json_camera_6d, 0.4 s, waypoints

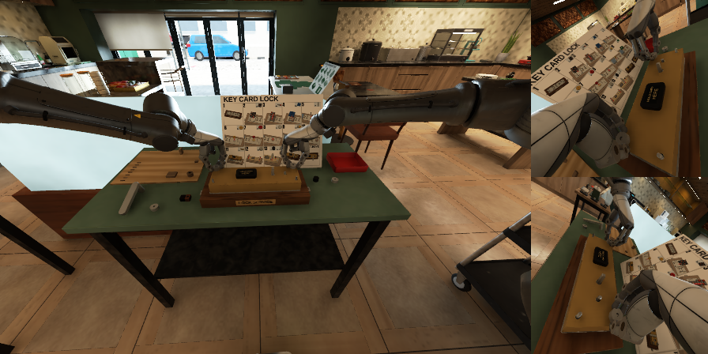R 99 -47 627, 1 79 61, -90 -25 35, 17, tips 16 34 134, 26 66 135, 7 67 135, -11 45 61. L -173 -38 617, -1 79 61, -63 47 -62, 17, tips 16 -33 134, 26 -65 135, 6 -66 135, -11 -45 61. Base. Camera 444, 0 -79 -62
{"right": {"position": [0.099, -0.047, 0.627], "rotation": [-0.428, 0.554, -0.714, -0.904, -0.252, 0.346], "gripper": 0.017, "thumb": [0.016, 0.034, 0.134], "index": [0.026, 0.066, 0.135], "middle": [0.007, 0.067, 0.135], "ring": [-0.011, 0.045, 0.061]}, "left": {"position": [-0.173, -0.038, 0.617], "rotation": [0.779, 0.388, -0.492, -0.627, 0.473, -0.620], "gripper": 0.017, "thumb": [0.016, -0.033, 0.134], "index": [0.026, -0.065, 0.135], "middle": [0.006, -0.066, 0.135], "ring": [-0.011, -0.045, 0.061]}, "base": [0.000, 0.000, 0.000]}

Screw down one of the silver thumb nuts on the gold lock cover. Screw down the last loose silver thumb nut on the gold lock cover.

{"right": {"position": [0.100, -0.048, 0.627], "rotation": [-0.852, 0.327, -0.408, -0.523, -0.521, 0.675], "gripper": 0.002, "thumb": [0.017, 0.048, 0.129], "index": [0.024, 0.058, 0.132], "middle": [0.006, 0.060, 0.132], "ring": [-0.011, 0.046, 0.060]}, "left": {"position": [-0.175, -0.039, 0.618], "rotation": [0.302, 0.582, -0.755, -0.953, 0.183, -0.241], "gripper": 0.002, "thumb": [0.017, -0.048, 0.129], "index": [0.024, -0.057, 0.133], "middle": [0.006, -0.058, 0.132], "ring": [-0.011, -0.046, 0.061]}, "base": [0.000, 0.000, 0.000]}
